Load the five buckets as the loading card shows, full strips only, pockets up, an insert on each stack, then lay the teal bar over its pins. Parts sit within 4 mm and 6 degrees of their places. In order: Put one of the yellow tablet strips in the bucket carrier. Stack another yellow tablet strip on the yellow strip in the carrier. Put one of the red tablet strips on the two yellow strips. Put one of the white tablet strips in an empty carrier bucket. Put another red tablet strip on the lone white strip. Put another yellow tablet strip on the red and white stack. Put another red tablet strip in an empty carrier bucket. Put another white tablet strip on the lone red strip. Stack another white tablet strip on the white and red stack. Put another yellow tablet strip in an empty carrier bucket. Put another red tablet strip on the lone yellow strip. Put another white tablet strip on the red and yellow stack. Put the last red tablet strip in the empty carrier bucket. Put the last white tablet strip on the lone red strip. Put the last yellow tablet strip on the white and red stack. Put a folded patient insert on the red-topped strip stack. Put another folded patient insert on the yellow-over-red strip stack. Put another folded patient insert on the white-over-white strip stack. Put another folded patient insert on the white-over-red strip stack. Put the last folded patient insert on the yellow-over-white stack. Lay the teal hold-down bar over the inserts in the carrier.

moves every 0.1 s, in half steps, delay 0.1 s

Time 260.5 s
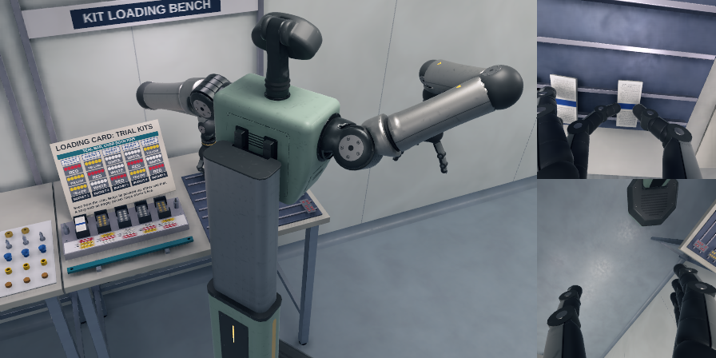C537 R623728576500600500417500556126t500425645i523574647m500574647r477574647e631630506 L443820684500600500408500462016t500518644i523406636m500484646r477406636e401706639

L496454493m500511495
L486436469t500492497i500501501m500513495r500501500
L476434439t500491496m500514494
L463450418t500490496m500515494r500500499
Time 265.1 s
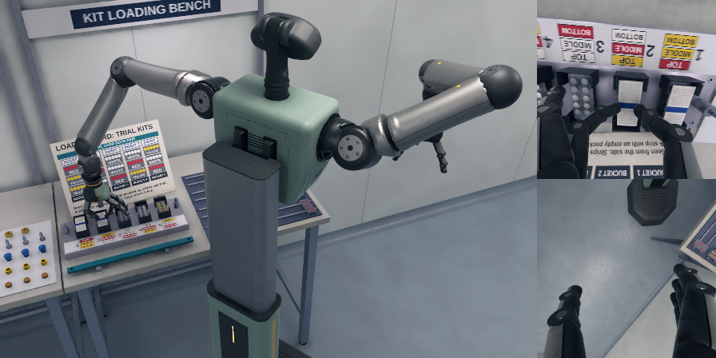C537 R623728577500600500417500556126t500425645i523574647m500574647r477574647e631630507 L349810604500600500407500463024t500522644i523406636m500481646r477405635e387676629

L538458521t500503500i500494495m500497500
L569470541t500502500i500497497
L589482553
L596494557500502500500
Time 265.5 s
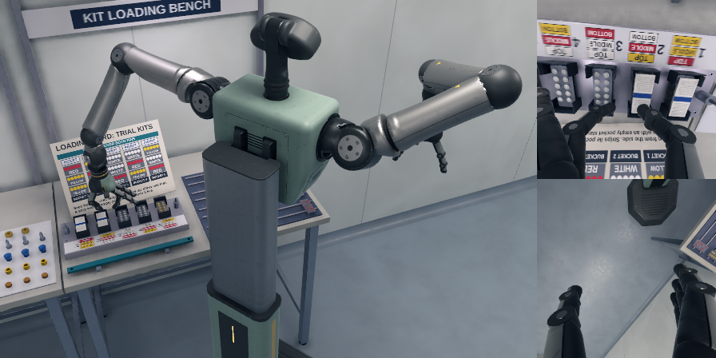C537 R623728576500600500417500556126t500425645i523574647m500574647r477574647e631629507 L360803611500600500407500463032t500525645i523398630m500476646r477398629e391662631

L595500555
L596500555501502498500
L593496554499502498500
L591494553498502499500
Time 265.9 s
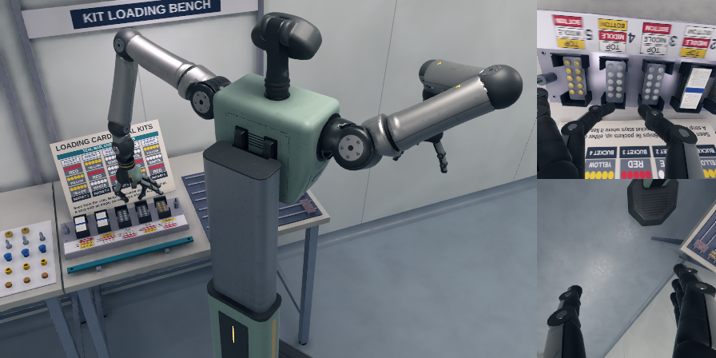C537 R623728577500600500417500556126t500425645i523574647m500574647r477574647e631630507 L381803623500600500406500465033t500526645i523398629m500476646r477398629e393655632

L594496557500502500500
L592496556500502500500
L593498558500502500500
L593500558500502500500
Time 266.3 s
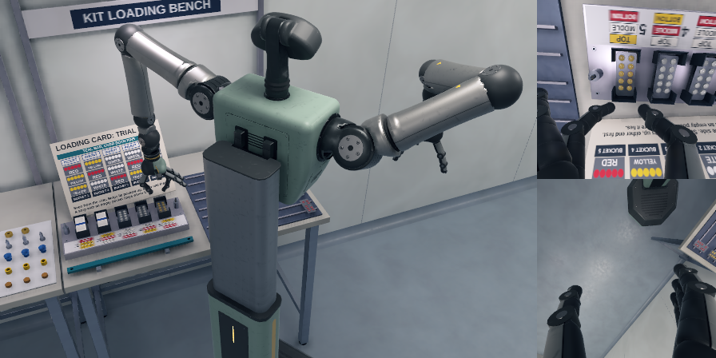C537 R623728576500600500417500556126t500425645i523574647m500574647r477574647e631630507 L402802636500600500406500466033t500526645i523397629m500476646r477398629e394654633

L591500558500502500500
L590502557500502500500
L588504563
L582508568500502500500
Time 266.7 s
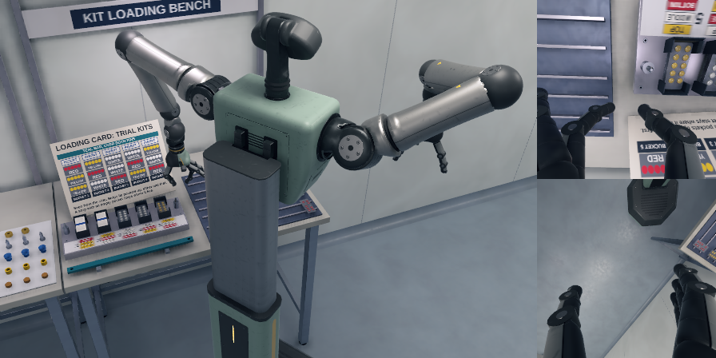C537 R623728576500600500417500556126t500425645i523574647m500574647r477574647e631630507 L422802649500600500405500468033t500526645i523397629m500476646r477398629e392664634

L578512575500504500500
L575514580
L570514581500502500500
L570514581
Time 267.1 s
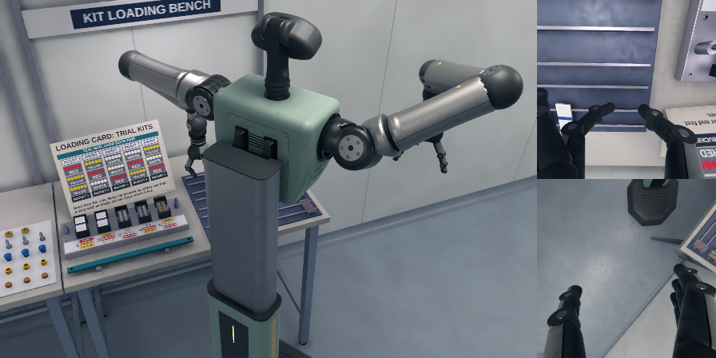C537 R623728576500600500417500556126t500425645i523574647m500574647r477574647e631630506 L439805666500600500405500469033t500526645i523397629m500476646r477398629e393686636

L571514579502502501500
L569514576
L567514571500502500500
L564516567
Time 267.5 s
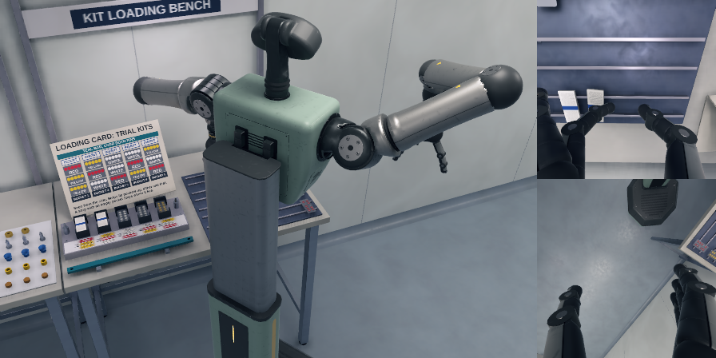C537 R623728577500600500417500556126t500425645i523574647m500574647r477574647e631630506 L455809683501600500404501471033t500526645i523397629m500476646r477398629e405708642

L546520549501502502500
L526522526
L512514510502500501500
hold
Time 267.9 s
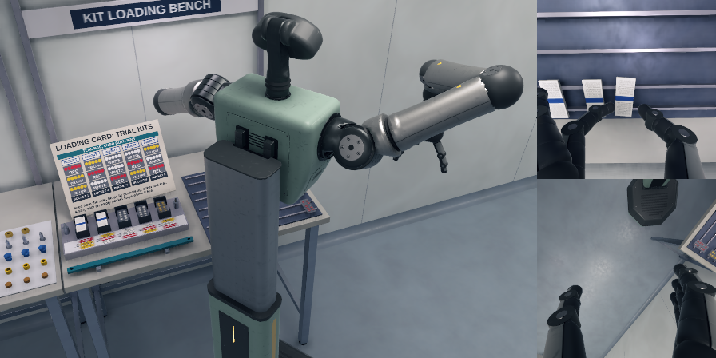C537 R623728577500600500417500556126t500425645i523574647m500574647r477574647e631630506 L464814693500600499404500472033t500526645i523397629m500476646r477398629e415716645

hold
hold
L500512500
L501528502
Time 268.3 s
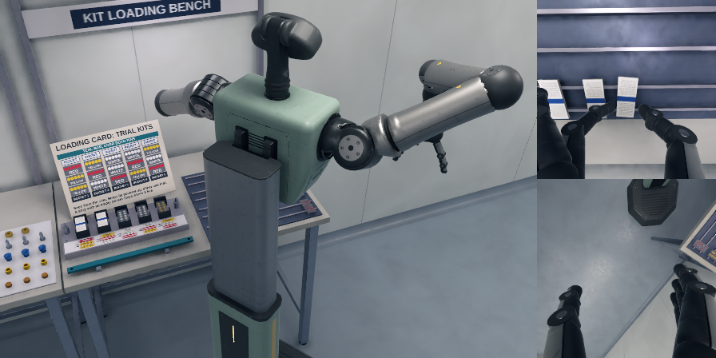C537 R623728576500600500417500556126t500425645i523574647m500574647r477574647e631630506 L464814693500600500404500472033t500526645i523397629m500476646r477398629e415716645

L500530500
L498524499
L499512498
hold
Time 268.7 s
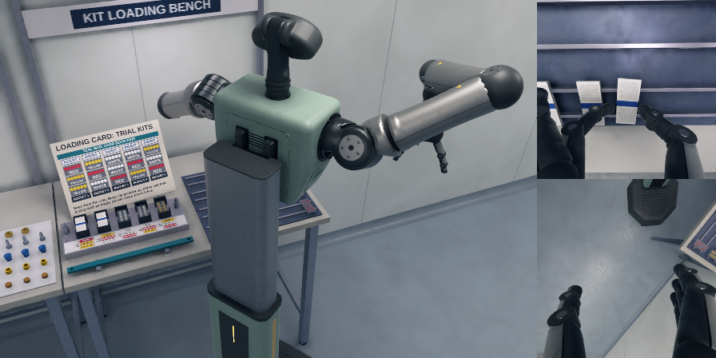C537 R623728577500600500417500556126t500425645i523574647m500574647r477574647e631630506 L464820693500600500404500472033t500526645i523397629m500476646r477398629e417719645

hold
Lt500499500m500501500
Lt500495500m500504500
hold
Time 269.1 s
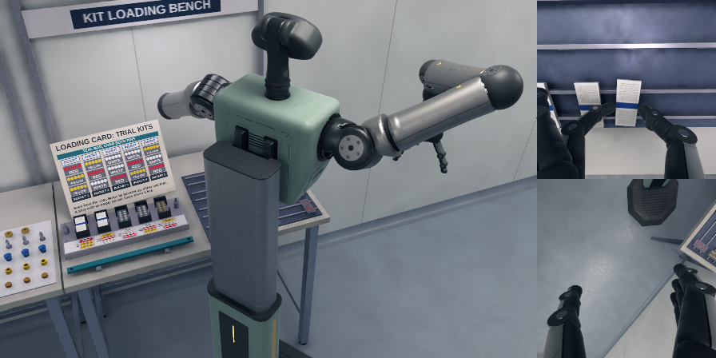C537 R623728576500600500417500556126t500425645i523574647m500574647r477574647e631630506 L464820693500600500404500472031t500525645i523397629m500477646r477398629e417719645

Lm500504500
Lt500495500m500504500
Lm500504500
Lt500496500m500504500
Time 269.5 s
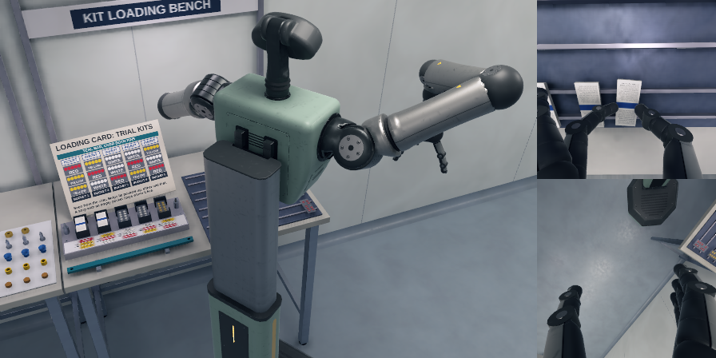C537 R623728576500600500417500556126t500425645i523574647m500574647r477574647e631630506 L464820693500600500404500472020t500519645i523397629m500482646r477398629e417719645

Lt500496500m500504500
Lt500496500m500504500
Lt500496500m500499500
Lt500497499i500500501m500504498
Lt500493497i500504503m500513495r500505504
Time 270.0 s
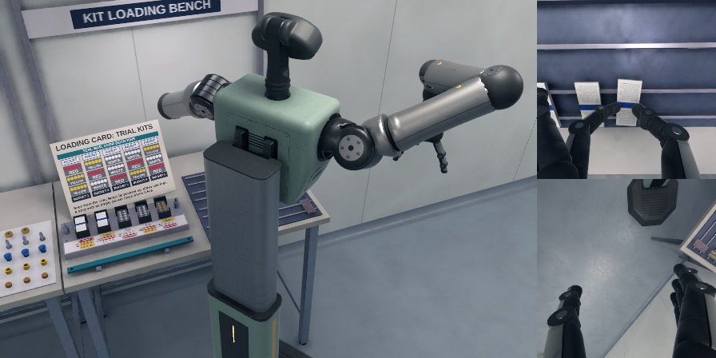C537 R623728576500600500417500556126t500425645i523574647m500574647r477574647e631630506 L464820693500600500404500472016t500516645i523397629m500483647r477398629e417719645

Lt500488495i500506505m500521492r500506505
L501496498t500487494i500509507m500522491r500506505
L499476498i500506505r500506505
L496454493i500503502r500506505
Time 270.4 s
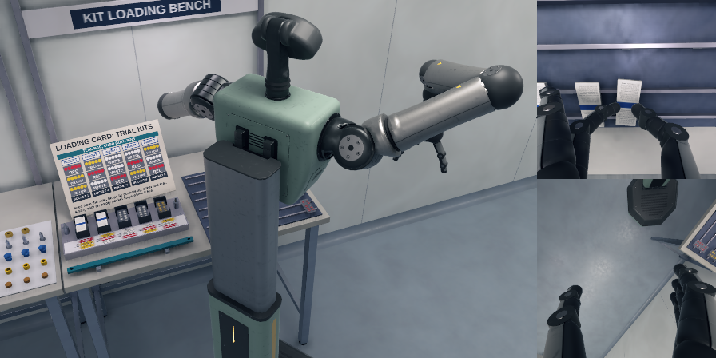C537 R623728576500600500417500556126t500425645i523574647m500574647r477574647e631630506 L464820693500600500404500472016t500516645i523408638m500483647r477403634e416718645

L477442472i500501501r500507505
L455440447500498500500i500501501r500507504
L438456428i500503502r500506504
L428474417500498500500i500502501r500507504
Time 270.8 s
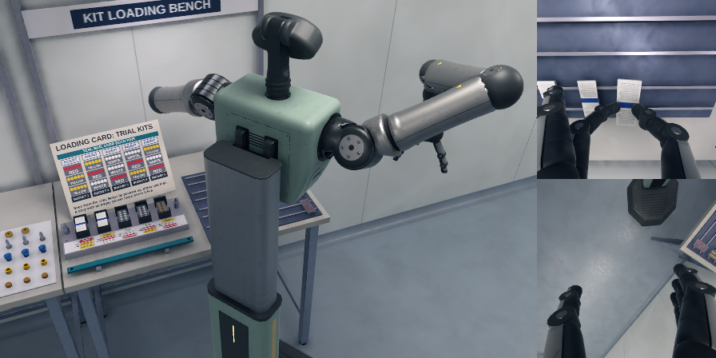C537 R623728577500600500417500556126t500425645i523574647m500574647r477574647e631630506 L458808686500600501404500471016t500516645i523410639m500483647r477412640e403706641

L427482414r500507504
L432482420498498499500r500504502
L432484420r500503501
L428488417499498498500
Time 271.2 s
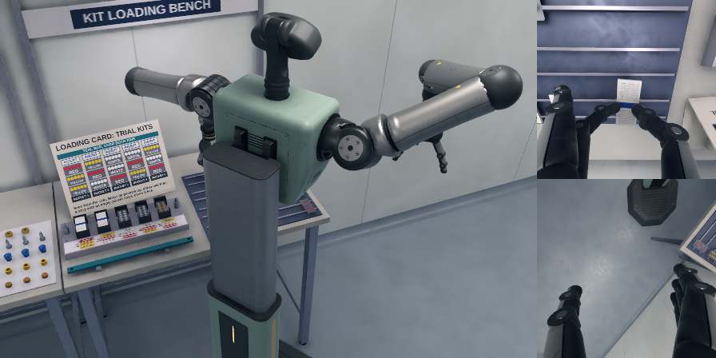C537 R623728576500600500417500556126t500425645i523574647m500574647r477574647e631630506 L441804668499600500405500470016t500516645i523416643m500483647r477418643e393682636

L424488417501496498500r500503501e496390491
L423490421r500503501
L417492422500498500500
L414496425498498499500
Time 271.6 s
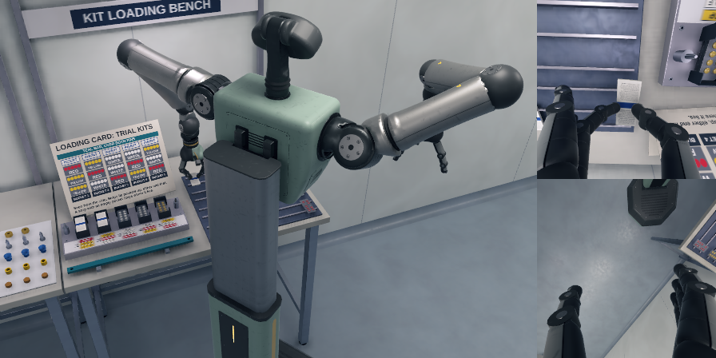C537 R623728576500600500417500556126t500425645i523574647m500574647r477574647e631629507 L424802651500600500405500468016t500516645i523416643m500483647r477421644e393661634

L415500434
L412502437500498500500
L410500436
L409498434501498498500
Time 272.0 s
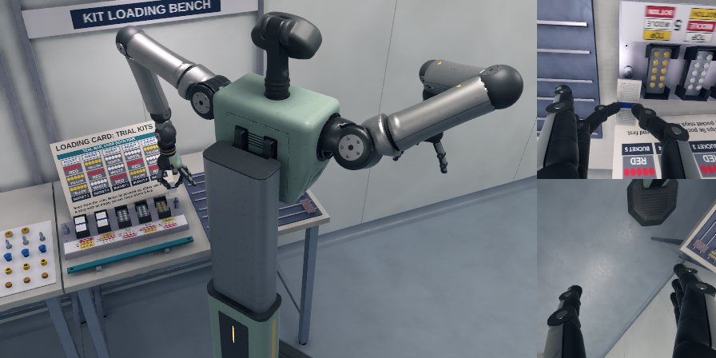C537 R623728576500600500417500556126t500425645i523574647m500574647r477574647e631629507 L405802637500600500406500466016t500516645i523416643m500483647r477422645e394654633

L409498432
L413498435502498501500
L411500434
L415502440500498500500
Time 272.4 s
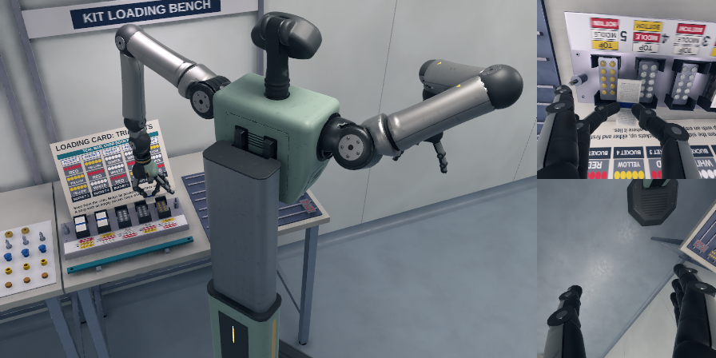C537 R623728576500600500417500556126t500425645i523574647m500574647r477574647e631629507 L384802623500600500406500465016t500516645i523416643m500483647r477422645e393655633

L421508444500496500500
L429514450
L453522468
L478526483
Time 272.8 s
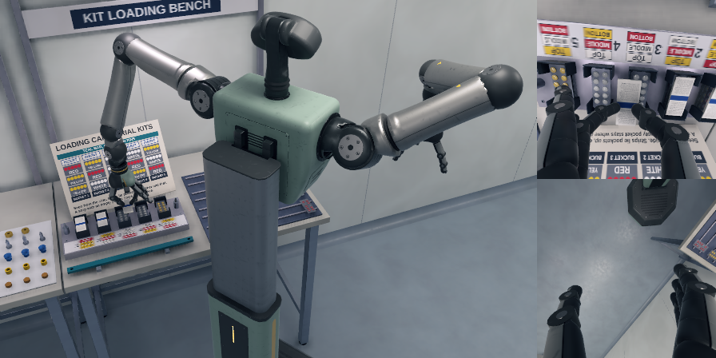C537 R623728576500600500417500556126t500425645i523574647m500574647r477574647e631629507 L368804612500600500407500463016t500516645i523416643m500483647r477422645e390664632

L494516492
hold
hold
hold
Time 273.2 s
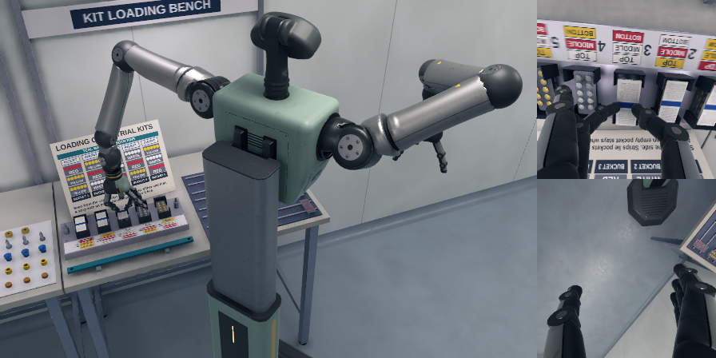C537 R623728577500600500417500556126t500425645i523574647m500574647r477574647e631629507 L366808611500600500407500463016t500516645i523416643m500483647r477422645e390666631

hold
hold
L499508498
L499514498499500502500
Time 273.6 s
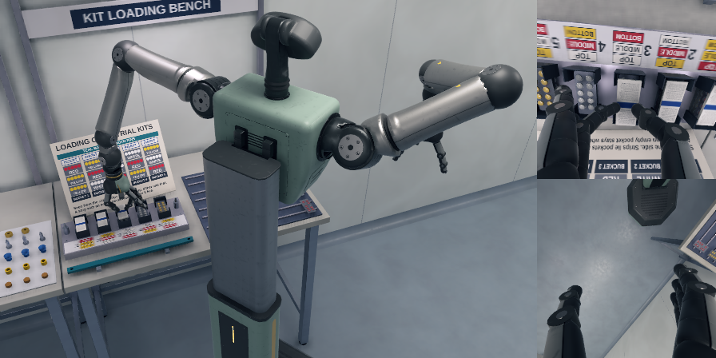C537 R623728576500600500417500556126t500425645i523574647m500574647r477574647e631629507 L366808611500600500407500463016t500516645i523416643m500483647r477422645e390667631

L501516498
L501514498
hold
hold
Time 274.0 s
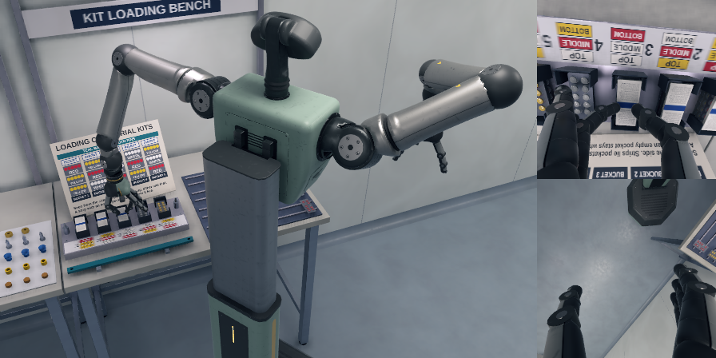C537 R623728577500600500417500556126t500425645i523574647m500574647r477574647e631629507 L366811611499600500407499463016t500516645i523416643m500483647r477422645e389670631

hold
hold
hold
L501498496
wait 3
Lt500489495i500497498m500519491r500498499
Lt500497498i500488492m500509496r500490495
L501496496t500505500i500483487m500497499r500482490
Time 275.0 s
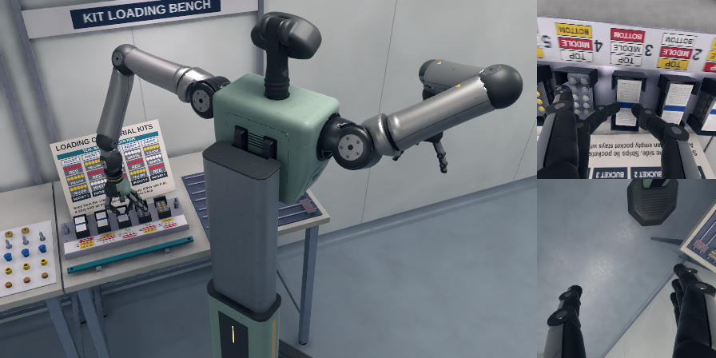C537 R623728576500600500417500556126t500425645i523574647m500574647r477574647e631629507 L366811611499600500407499463016t500517645i523416643m500484647r477421644e389669631

L501492496t500508500i500485489m500493500r500483489
L503476497t500508500i500492494m500491501r500487491
L510458503t500502500i500495496m500497501r500491492
L536458521t500503500i500496496m500497500r500494495
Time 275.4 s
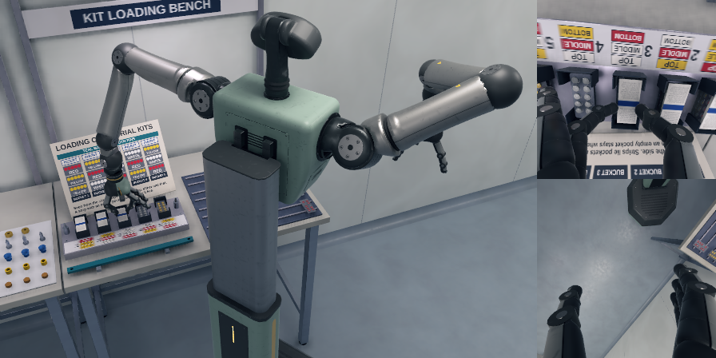C537 R623728577500600500417500556126t500425645i523574647m500574647r477574647e631629507 L366808611499600500407499463029t500524645i523402633m500478646r477402633e390665632

L565470542t500502500i500496497m500498500
L580484555i500497497
L585494560
L586500556
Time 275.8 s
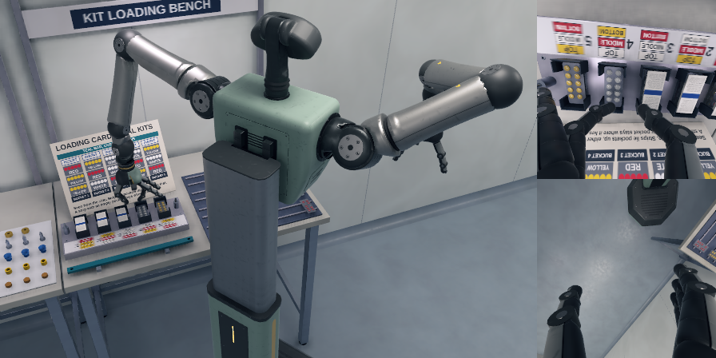C537 R623728576500600500417500556126t500425645i523574647m500574647r477574647e631629507 L381802621499600500407499463032t500525645i523398630m500476647r477397629e393655633

L584500554
L588496555
L590492557
L591494558
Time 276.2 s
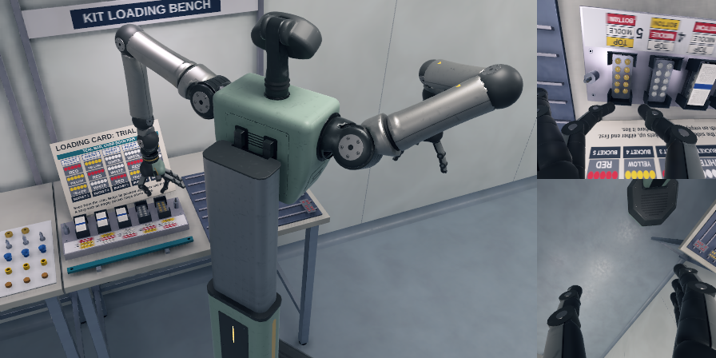C537 R623728576500600500417500556126t500425645i523574647m500574647r477574647e631629507 L401802633499600500407499463033t500526645i523397629m500476647r477397629e394654633

L590498557
L588500561
L587502565501500498500
L581504565
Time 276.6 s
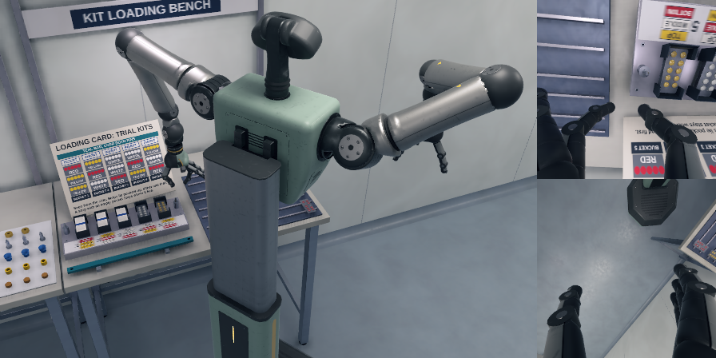C537 R623728576500600500417500556126t500425645i523574647m500574647r477574647e631629507 L420802647499600500407499463033t500526645i523397629m500476647r477397629e393661634

L580506567
L580508567
L578508569
L579510571
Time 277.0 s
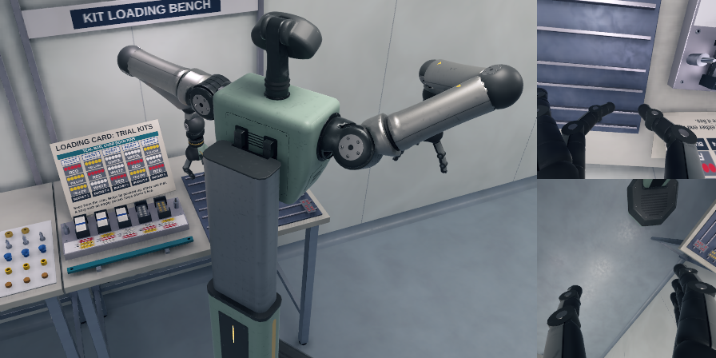C537 R623728576500600500417500556126t500425645i523574647m500574647r477574647e631629507 L439804662500600500407500463033t500526645i523397629m500476647r477397629e393681636

L577512570
L577514572
L575514572
L575512572
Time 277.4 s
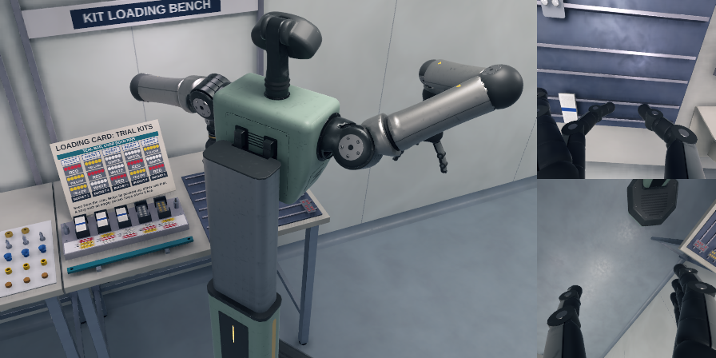C537 R623728576500600500417500556126t500425645i523574647m500574647r477574647e631629507 L456807678501600500407500463033t500526645i523397629m500476647r477397629e403706641

L572512567e580552546
L568514566e582526553
L561512562e579520544
L545516544
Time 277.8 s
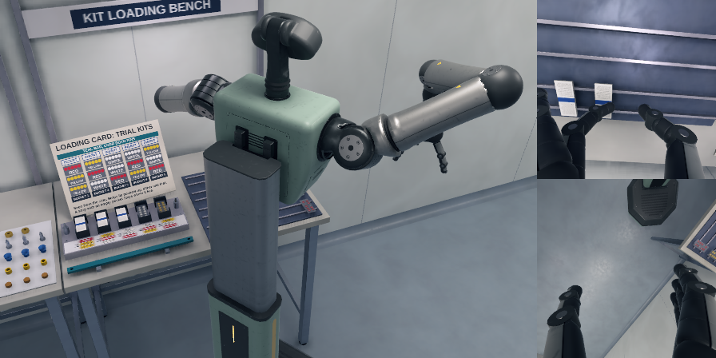C537 R623728577500600500417500556126t500425645i523574647m500574647r477574647e631630506 L472810693500600499407500463033t500526645i523397629m500476647r477397629e421714650

L528520527
L510512509
L502504501
hold
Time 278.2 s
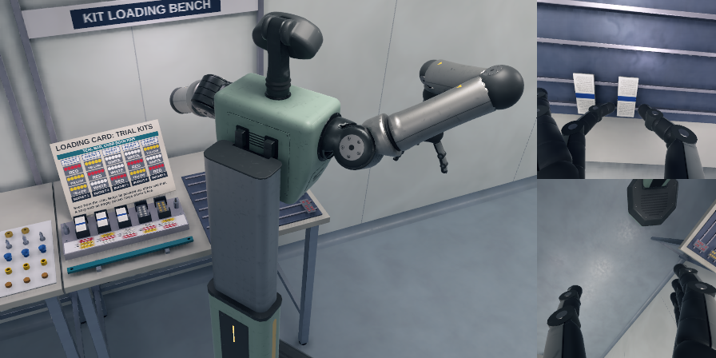C537 R623728576500600500417500556126t500425645i523574647m500574647r477574647e631630506 L477813699500600500407500463033t500526645i523397629m500476647r477397629e427717652

hold
L501516498
L502532501
L502532499
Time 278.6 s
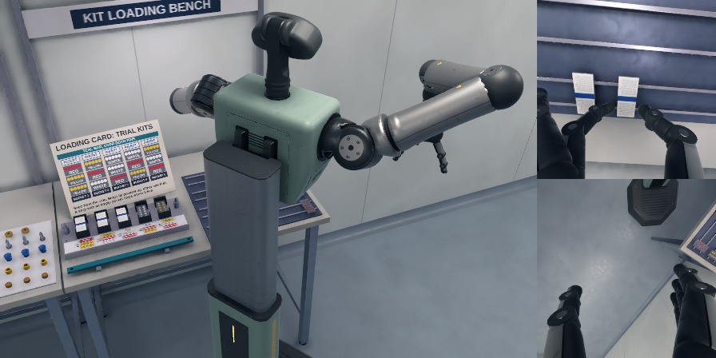C537 R623728576500600500417500556126t500425645i523574647m500574647r477574647e631630506 L477816699500600500407500463033t500526645i523397629m500476647r477397629e428719652

L501524496
L499512496
L499502498
hold
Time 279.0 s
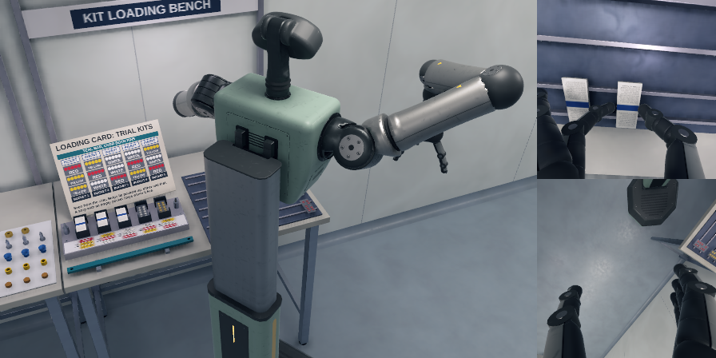C537 R623728576500600500417500556126t500425645i523574647m500574647r477574647e631630506 L478821699500600500407500463033t500526645i523397629m500476647r477397629e429720651

Lt500498500m500502500
Lt500495500m500505500
hold
Lt500495500m500505500
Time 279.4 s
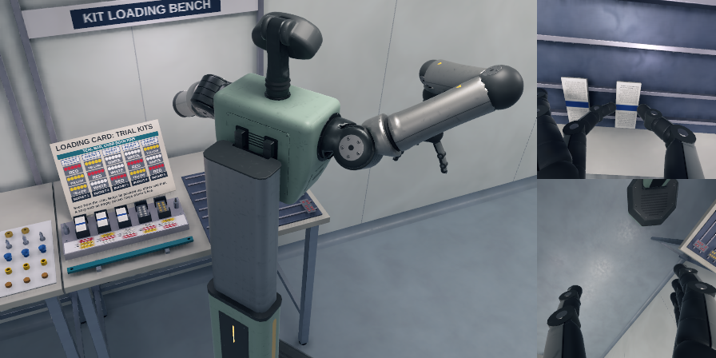C537 R623728576500600500417500556126t500425645i523574647m500574647r477574647e631630506 L477821699500600500407500463027t500523645i523397629m500479647r477397629e429720651

Lt500498499m500504499
Lt500495498i500504503m500508497r500503503
Li500505505r500505504
Lt500495499i500505504m500508498r500506505
Lt500495499i500506504m500507498r500506505
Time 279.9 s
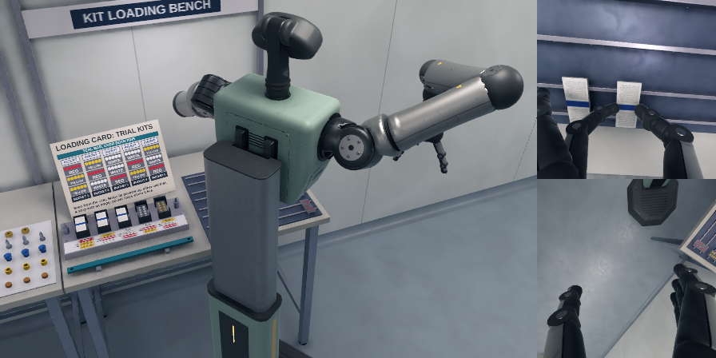C537 R623728576500600500417500556126t500425645i523574647m500574647r477574647e631630506 L478820699500600500407500463018t500519644i523400632m500484645r477401632e429720651

L499496498i500506504m500507498r500506504
L499478498t500495499i500506504m500509497r500507505
L495456494t500494498m500510496r500506504
L478442477t500493497i500504503m500511496r500506504
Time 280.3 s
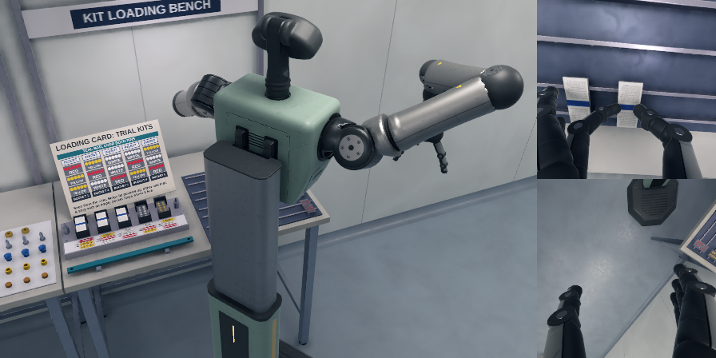C537 R623728577500600500417500556126t500425645i523574647m500574647r477574647e631630506 L478817699500600500407500463016t500519644i523408637m500485645r477408637e427718652

L455440456t500492497i500505503m500512495r500506504e435454487
L437458438t500491497i500505503m500513495r500505503e421442479
L428480425t500490496i500506504m500514494r500505502e420444468
L425490422t500489496i500505503m500515494r500504502
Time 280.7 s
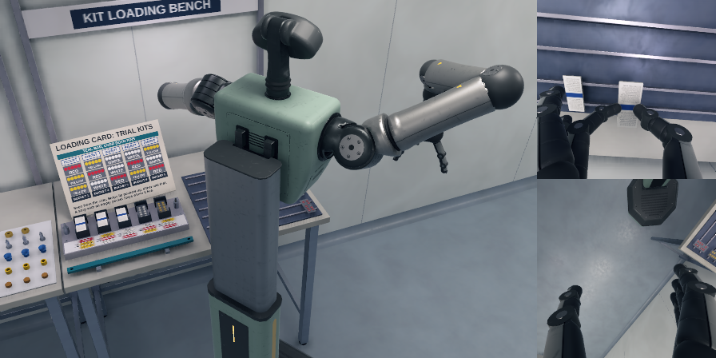C537 R623728576500600500417500556126t500425645i523574647m500574647r477574647e631630506 L467807689500600501407500463016t500519644i523413640m500485645r477415642e410706647

L424490426i500506503m500516493r500505502
L426490426i500506503r500504502
L424488424
L428488425
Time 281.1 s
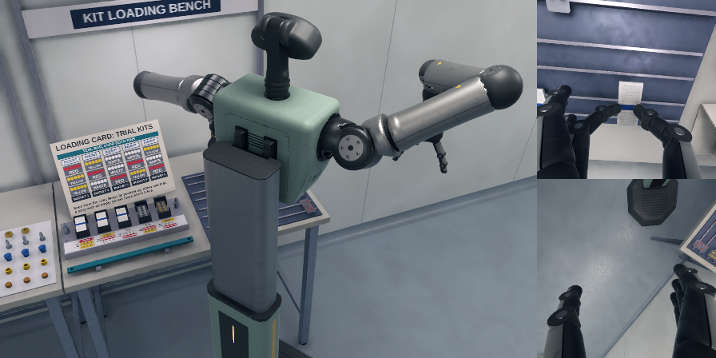C537 R623728576500600500417500556126t500425645i523574647m500574647r477574647e631630506 L450805673500600500407500463016t500519644i523419644m500485645r477420644e396690639

L426490424i500502501r500502501
L427490429
L423490430
L421492427
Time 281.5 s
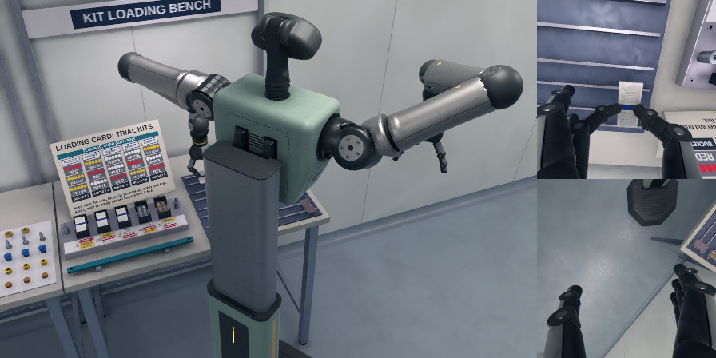C537 R623728576500600500417500556126t500425645i523574647m500574647r477574647e631630506 L433803657500600500407500463016t500519644i523422645m500485645r477422645e391671633

L421494427
L419496428
L418496430
L418496432
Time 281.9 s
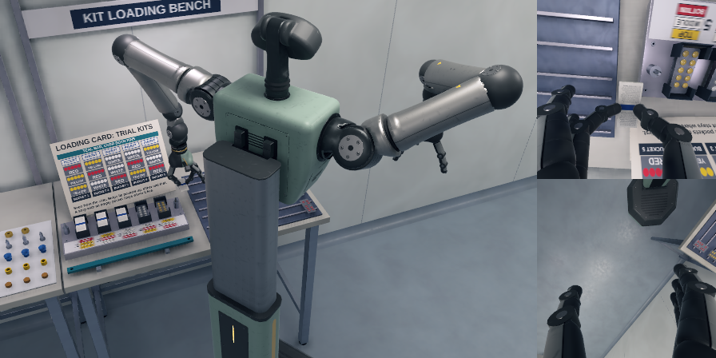C537 R623728576500600500417500556126t500425645i523574647m500574647r477574647e631630507 L415802642500600500407500463016t500519644i523422645m500485645r477422645e391658630

L416496432
L418498432
L420500433
L423506434
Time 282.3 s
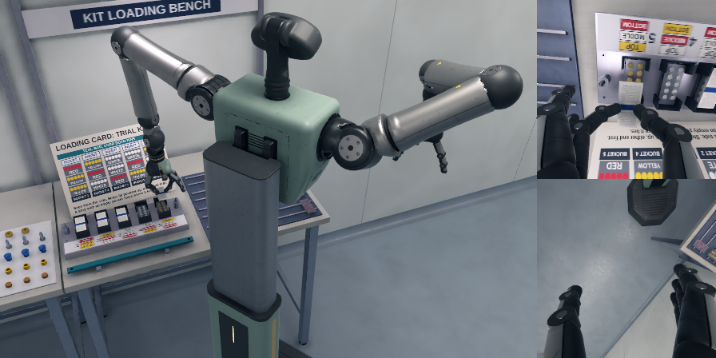C537 R623728576500600500417500556126t500425645i523574647m500574647r477574647e631630507 L396802627500600500407500463016t500519644i523422645m500485645r477422645e391654629

L435514444
L457522462
L482524484
L496516493
